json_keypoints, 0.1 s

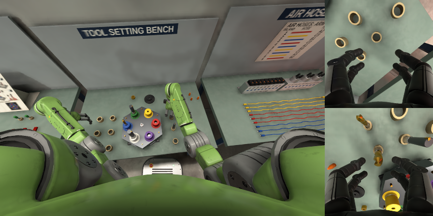R 491 -59 117, -1 0 -100, -97 26 0, 58, tips 18 -37 146, 18 37 147, -18 36 147, -18 -37 147. L 360 535 161, 0 0 -100, -71 71 0, 71, tips 18 43 146, 18 -43 147, -18 -43 147, -18 43 147. Base. Head 0 60. Camera 100 2 850, 50 0 -87, 0 -100 0
{"right": {"points": [491.9, -59.1, 237.2, 528.8, -69.5, 117.0, 453.7, -49.3, 117.3], "thumb": [18.0, -36.9, 146.5], "index": [18.4, 36.9, 146.6], "middle": [-18.4, 36.4, 146.6], "ring": [-18.4, -36.6, 146.6]}, "left": {"points": [360.0, 535.6, 280.6, 328.1, 567.6, 160.5, 392.2, 503.2, 160.7], "thumb": [18.5, 43.3, 146.2], "index": [18.4, -43.5, 146.9], "middle": [-18.4, -43.3, 146.6], "ring": [-18.4, 43.2, 146.7]}, "base": [0.0, 0.0, 0.000], "head": [-0.001, 1.048]}

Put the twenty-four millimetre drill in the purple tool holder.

{"right": {"points": [491.6, -58.3, 209.7, 529.3, -68.4, 89.6, 453.9, -48.0, 89.7], "thumb": [18.0, -37.0, 146.5], "index": [18.4, 37.5, 147.0], "middle": [-18.4, 36.7, 146.7], "ring": [-18.4, -36.8, 146.6]}, "left": {"points": [359.9, 535.8, 280.6, 327.9, 567.7, 160.5, 392.1, 503.3, 160.7], "index": [18.4, -43.4, 147.0], "middle": [-18.4, -43.6, 146.6], "ring": [-18.4, 42.9, 146.9]}, "base": [0.0, -0.2, 0.000]}
